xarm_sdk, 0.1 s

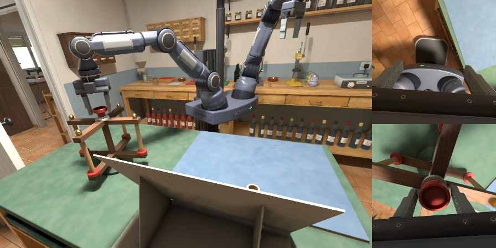R 59 -777 256, 0 0 -100, 42 91 0, 60. L 378 -8 469, 0 0 -100, 0 -100 0, 110. Base. Camera 766 -880 459, -74 53 -42, 61 79 -7
right.set_servo_cartesian([58.9, -777.1, 256.0, 180.0, 0.0, 155.3])
right.set_gripper_position(460)
left.set_servo_cartesian([377.7, -8.4, 468.9, -179.9, 0.1, 0.0])
left.set_gripper_position(850)
base.move(0.0, 0.0, 0.0)

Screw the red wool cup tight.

right.set_servo_cartesian([59.0, -776.4, 257.0, 179.9, -0.1, 181.3])
left.set_servo_cartesian([377.8, -8.3, 468.9, -180.0, 0.1, 0.0])
